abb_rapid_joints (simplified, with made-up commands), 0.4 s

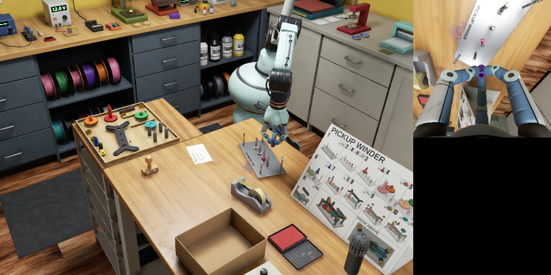R joints 73 53 51 10 73 -120, 187 -636 930, 0 0 -100, 71 70 0, 10, tips 0 -14 146, 11 5 146, -12 6 146. Torso joints 233. Base. Camera 559 -1914 1824, -38 74 -56, 89 46 1
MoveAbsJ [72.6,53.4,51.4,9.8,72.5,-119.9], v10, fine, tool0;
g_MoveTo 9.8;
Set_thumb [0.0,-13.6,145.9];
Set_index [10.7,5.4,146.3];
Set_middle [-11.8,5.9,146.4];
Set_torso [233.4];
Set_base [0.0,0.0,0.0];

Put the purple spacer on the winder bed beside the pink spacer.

MoveAbsJ [72.7,54.5,50.1,9.8,72.7,-119.5], v20, fine, tool0;
g_MoveTo 0.0;
Set_thumb [0.0,-1.1,139.3];
Set_index [0.7,-1.9,140.3];
Set_middle [-1.4,-2.3,140.2];
Set_base [0.2,-0.2,0.0];
